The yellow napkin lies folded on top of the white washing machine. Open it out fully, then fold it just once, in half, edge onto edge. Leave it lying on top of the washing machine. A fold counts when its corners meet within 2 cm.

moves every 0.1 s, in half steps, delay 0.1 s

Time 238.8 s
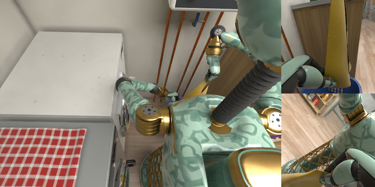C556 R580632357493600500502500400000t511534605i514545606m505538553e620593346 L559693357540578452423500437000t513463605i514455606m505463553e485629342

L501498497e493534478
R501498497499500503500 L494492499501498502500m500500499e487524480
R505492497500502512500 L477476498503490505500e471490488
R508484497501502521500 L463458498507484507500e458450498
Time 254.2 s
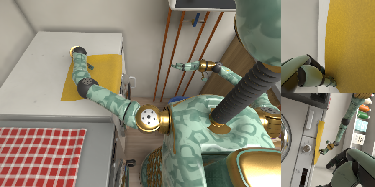C556 R555645393437542565423461450028t513511604i513568606m505537562e632634334 L413643400436577507495505400000t515462605i514454606m505462553e458604322

hold
hold
hold
hold
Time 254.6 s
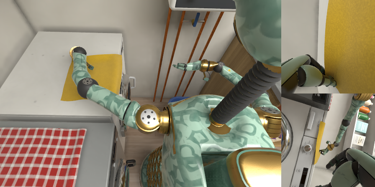C556 R555645393437542565422462450028t513511604i513568606m505537562e632634334 L413643400436577507495505400000t515462605i514454606m505462553e458604322

R500500500 L506496494
hold
hold
hold
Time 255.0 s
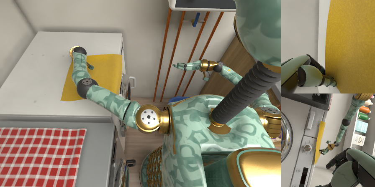C556 R555645394437542565422462450028t513511604i513568606m505537562e632634334 L413643399436577507495505400000t515462605i514454606m505462553e458604322

hold
L502500503507500503500
L498500511510500505500
L494498513510500505500
L496498512511500502500
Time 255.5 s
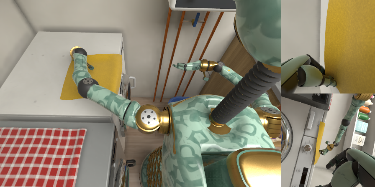C556 R555645394437542565422462450028t513511604i513568606m505537562e632634334 L412643402434574511495511401000t515462605i514454606m505462553e459604323

L501498504508500502500
L503498498
hold
hold
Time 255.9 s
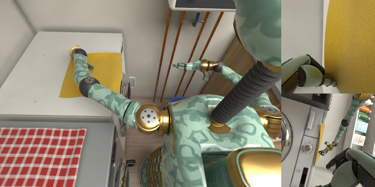C556 R555645394437542565422462450028t513511604i513568606m505537562e632634334 L412643403434574514495514401000t515462605i514455606m505462553e459605324

Lt500481492i504519492
Lt499493497i502508497m500501502
Lt498514500i500489500m500503504
Lt498522500i499477500m500500506
Lt498527498i499476499m500500505
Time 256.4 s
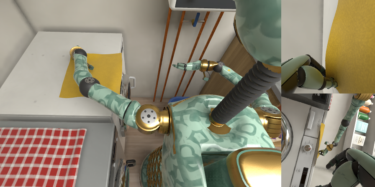C556 R555645394437542565422462450028t513511604i513568606m505537562e632634334 L412643403434574514495514401000t514469605i514450606m505464556e459605324

Lt499519499i499485499m500500503
Lt499509499m500500504
Li500499500
hold
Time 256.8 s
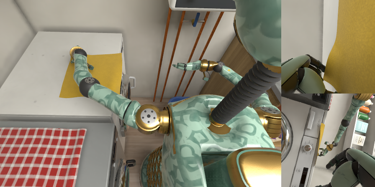C556 R555645394437542565422462450028t513511604i513568606m505537562e632634334 L412643403434574514495514401031t513491605i513430605m505464561e459605324

hold
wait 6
L506494494
L507474493
L513456491
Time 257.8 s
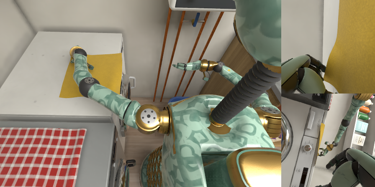C556 R555645394437542565422462450028t513511604i513568606m505537562e632634334 L412641403434574514495514401032t512491605i513430605m505463562e459604323

L523452488502498499500
L532458484504492495500
L542470480508482490500
L549480476511474488500
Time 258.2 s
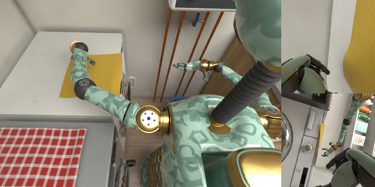C556 R555645394437542565422462450028t513511604i513568606m505537562e632634334 L418632400436576512502517402032t512491605i513430605m505463562e457601318

L555484474514472484500
L559486474514470484500
L560488475514470484500
L560488475514470484500
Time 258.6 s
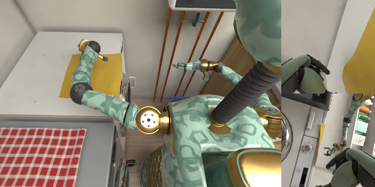C556 R555645394437542565422462450028t513511604i513568606m505537562e632634334 L430629395443582507526526407032t512491605i513430605m505463562e455601315

L561490472514470484500
L561490472512470482500
L562492474512470482500
L562494474514472484500e510496522
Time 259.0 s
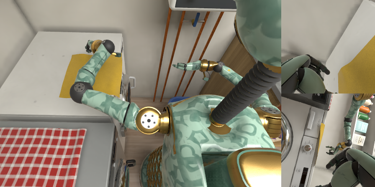C556 R555645394437542565422462450028t513511604i513568606m505537562e632634335 L443627390452587504549531419032t512491605i513430605m505463562e456599316

L563498476515472490500e512496526
L564504477517472496500e517492534
L565508479518472502500
L566514481518470505500
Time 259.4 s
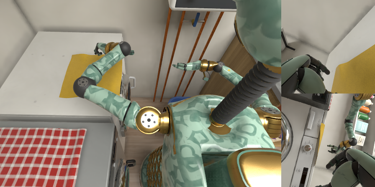C556 R555645394437542565422462450028t513511604i513568606m505537562e632634335 L457627385453588507565540436032t512491605i513430605m505463562e459598321

L569518481517470508500e545478562
L572518482517472508500e560452563
L569516481517472508500e584430563
L565516479518470510500e600432559
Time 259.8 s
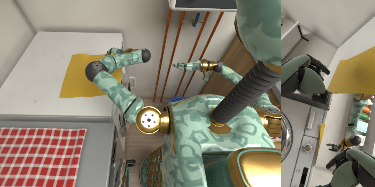C556 R555645394437542565422462450028t513511604i513568606m505537562e632634334 L471631382446584509574552457032t512491605i513430605m505463562e471589334

L562514479520470509500e609452553
L563514480520470509500e611472547
L566514481520470509500e613488541
L560514482519474507500e601500530
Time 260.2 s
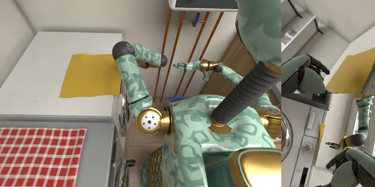C556 R555645394437542565422462450028t513511604i513568606m505537562e632634335 L485633378438578509576563483032t512491605i513430605m505463562e494581344

L536510489511484502500
hold
L498500497
hold
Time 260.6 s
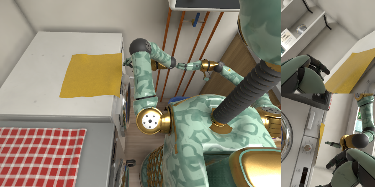C556 R555645394437542565422462450028t513511604i513568606m505537562e632634334 L489635377436576508576564491032t512491605i513430605m505463562e501581346

L498500497500500500500
Lt500499500i500501500
L498516501499496503500t500496500i500503500e517514508
L497542507499490506500t501491499i501508499m500500498e540530517
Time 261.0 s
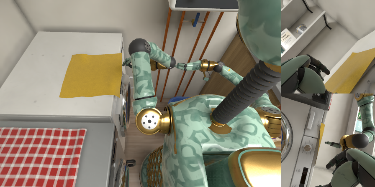C556 R555645394437542565422462450028t513511604i513568606m505537562e632634335 L489636377435576507576565492030t512490605i513431605m505463562e503582346

L496556512500488507500t500496500i500503500m500500499e547544522
L492554513502488506500t500502500i500498500m500500501e541546519
L487540509502492503500e525538513
L481522503501496502500m500500501e510520505
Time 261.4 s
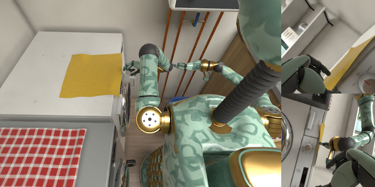C556 R555645394437542565422462450028t513511604i513568606m505537562e632634335 L487647380431573501573569499027t513488604i513433605m505463562e511591350

L477508501e504506502
L472502501e502496499
L469500501e503494498
L469498501e505494497
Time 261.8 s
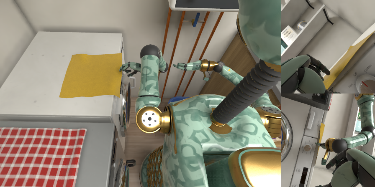C556 R555645394437542565422462450028t513511604i513568606m505537562e632634334 L481648381431573501573569499029t513489604i513432605m505463562e511590350

L478498500e503496498
hold
hold
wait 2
L499500498
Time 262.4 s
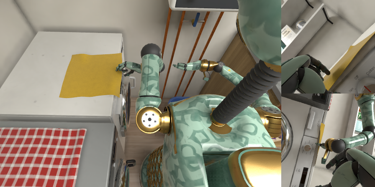C556 R555645394437542565422462450028t513511604i513568606m505537562e632634334 L479648381431573501573569499029t513489604i513432605m505463562e512589349

L494502499
hold
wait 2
Lt500494500i500505500
hold
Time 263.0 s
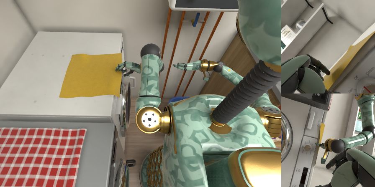C556 R555645394437542565422462450028t513511604i513568606m505537562e632634334 L478648382431573501573569499028t513489604i513432605m505463562e511589349

Li500505500
Lt500496500i500504500
Lt500496500i500504500
Lt500496500i500504500
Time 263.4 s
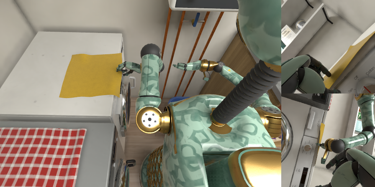C556 R555645394437542565422462450028t513511604i513568606m505537562e632634334 L478648382431573501573569499018t513482604i513439605m505463562e511589349

Lt500496500i500504500
Lt500496500i500504500
Lt500496500i500504500
Lt500496500i500504500
Lt500496500i500504500
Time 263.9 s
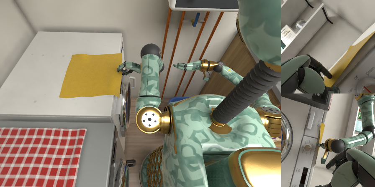C556 R555645394437542565422462450028t513511604i513568606m505537562e632634334 L478648381431573501573569499010t513477605i513444605m505463562e511589349

Lt500496500i500505500
Lt500496500i500505500
Lt500495500i500505500
Lt500495500i501506500
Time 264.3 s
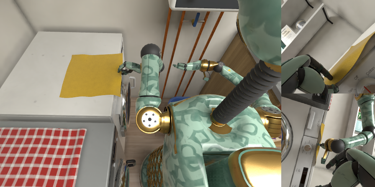C556 R555645394437542565422462450028t513511604i513568606m505537562e632634334 L478648381431573501573569499005t513473605i513448606m505463562e511589349

Lt500494500i501507500
Lt500493499i501509499
Lt500493499i501508498
Lt500494500i501507498
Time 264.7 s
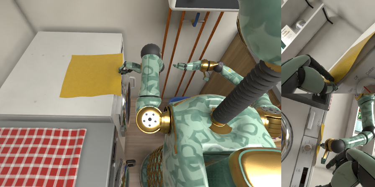C556 R555645394437542565422462450028t513511604i513568606m505537562e632634335 L478648382431573501573569499000t513467605i514456606m505463562e511589349

Lt500495500
Lt500493499
Lt501492497i501506498
Lt501487495i502511496m500500498
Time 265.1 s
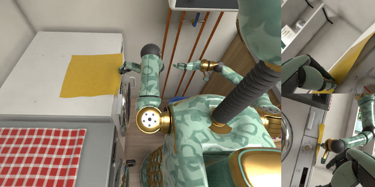C556 R555645394437542565422462450028t513511604i513568606m505537562e632634334 L478648381431573501573569499000t513465605i514456606m505463562e511589349

Lt502482494i503517493m500500497
hold
Lm500500497
Lt503481493
Lm500500497
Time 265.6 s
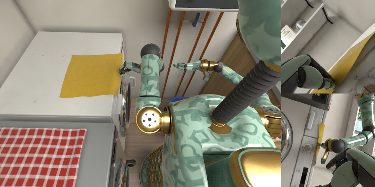C556 R555645394437542565422462450028t513511604i513568606m505537562e632634334 L478648381431573501573569499000t510464605i514458605m505463558e511589349

hold
Li503516493m500500497
hold
Lm500500498
Lm500500498
hold
Lm500499498
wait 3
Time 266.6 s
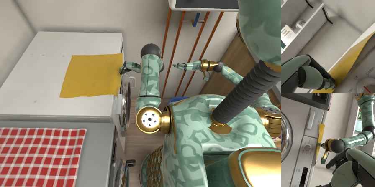C556 R555645394437542565422462450028t513511604i513568606m505537562e632634334 L478648382431573501573569499000t509464605i514459605m505462553e511589349

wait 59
L501500497501500504500t505483494i503514493
L503500498500500512500t504495498i501503498m500501502
L503500498502500513500t503514500i499484501m500501503
L503500498500500512500t503524500i499477500m500502507
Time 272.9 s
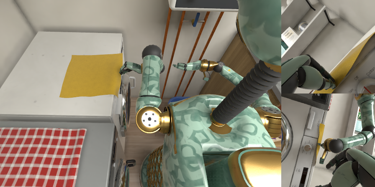C556 R555645394437542565422462450028t513511604i513568606m505537562e632634334 L478648382427568501568573499000t511466605i514455605m505463555e514592350

L501500497500500507500t501522499i498479500m500501505e516514502
hold
Lt500506499m500499503
hold
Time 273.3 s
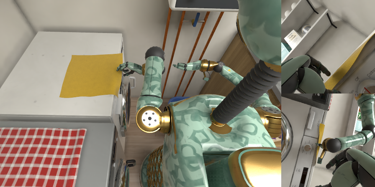C556 R555645394437542565422462450028t513511604i513568606m505537562e632634334 L479648382424566501566576499026t512487604i512434605m505464560e515593350

hold
Lm500500501
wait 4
L498498497
hold
L498500497
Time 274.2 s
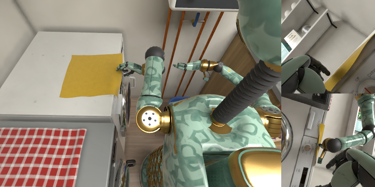C556 R555645394437542565422462450028t513511604i513568606m505537562e632634334 L478648382425566501566575499027t512488604i512434605m505463562e515592350

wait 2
L501502497t500504500i500496500
L501504497t500505500i500495500
L498506497
L493506497
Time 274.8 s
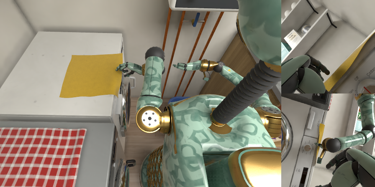C556 R555645394437542565422462450028t513511604i513568606m505537562e632634334 L478649382425566501566575499034t512492604i512429605m505463562e515593350

L488502496
L482500498
L479498497
L479498497
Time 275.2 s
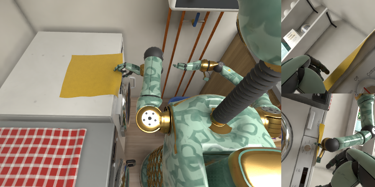C556 R555645394437542565422462450028t513511604i513568606m505537562e632634334 L475649381425566501566575499034t512493604i512429605m505463562e514593350

L484494498
L492490498
L496486498
L498482497
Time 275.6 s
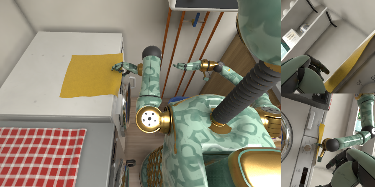C556 R555645394437542565422462450028t513511604i513568606m505537562e632634334 L473647382425566501566575499034t512493604i512429605m505463562e513591350

L499482496
L501484497
L499490498
hold
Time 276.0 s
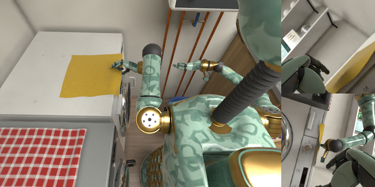C556 R555645394437542565422462450028t513511604i513568606m505537562e632634334 L473644382425566501566575499035t512493604i512429605m505463562e513588349

hold
L499500496
hold
hold
hold
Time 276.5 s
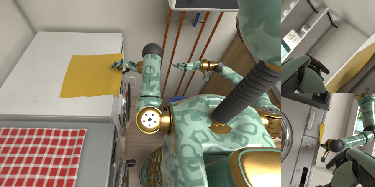C556 R555645394437542565422462450028t513511604i513568606m505537562e632634334 L473644381425566501566575499035t512493604i512429605m505463562e513588349

L501500497t500494500i500505500
hold
L503502498t500494500i500505500
Lt500496500i500505500
L503500498t500496500i500505500
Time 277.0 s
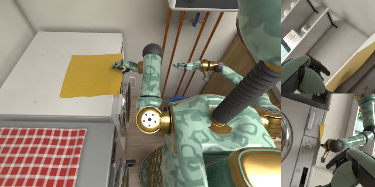C556 R555645394437542565422462450028t513511604i513568606m505537562e632634334 L473644382425566501566575499025t513487604i512435605m505463562e513589349

L502502496t500496500i500505500
L502502496t500496500i500505500
L503502498t500496500i500505500
Lt500496500i500505500
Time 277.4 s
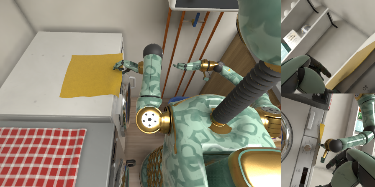C556 R555645394437542565422462450028t513511604i513568606m505537562e632634334 L474645382425566501566575499018t513482604i512441605m505463562e514589349

L502502496t500496500i500506500
L502502496t500496500i500506500
L503502498t500496500i501506500
L503500498t500496500i501506500
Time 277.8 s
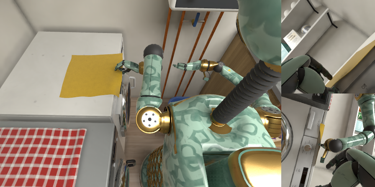C556 R555645394437542565422462450028t513511604i513568606m505537562e632634334 L475645382425566501566575499010t513478604i513448606m505463562e514590349

L503500498t500496500i501506500
L502502496t500496500i501506500
L502502496t500495500i501506500
L502502496t500495500i501506499
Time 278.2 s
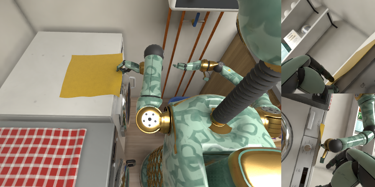C556 R555645394437542565422462450028t513511604i513568606m505537562e632634334 L475645382425566501566575499002t513473605i514454606m505463562e514590349

L503502498t500495500i501506498
Lt500495500i500505499
Lt500494499i500502499
Lt500493499
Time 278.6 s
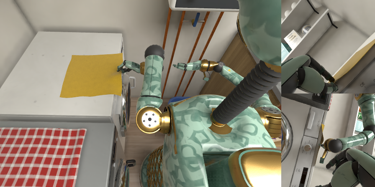C556 R555645394437542565422462450028t513511604i513568606m505537562e632634335 L476645382424565501565576499000t513469605i514454606m505463562e515590349

hold
Lt500494500i500502500
Lt500494499
Lt500493499
Lt501493498i501510497
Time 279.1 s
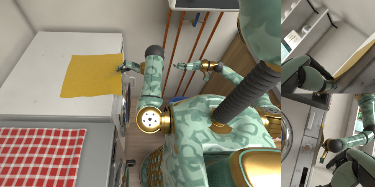C556 R555645394437542565422462450028t513511604i513568606m505537562e632634335 L476646382424565501565576499000t512465605i513451607m505463562e515590349

Lt501488496i502515495m500500498
Lt502483494i503520493m500500497
Li504520492
L495498496500500493500m500500497
L488490496500498478500
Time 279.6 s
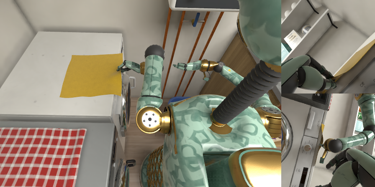C556 R555645394437542565422462450028t513511604i513568606m505537562e632634335 L476645382425566501566575499000t511463605i514453607m505463559e514589349

L483482496501498468500m500500497e457456485
L483478496500498464500t504485494e449454481
L482478495500498464500m500500497e449458476
L483482496500498464500
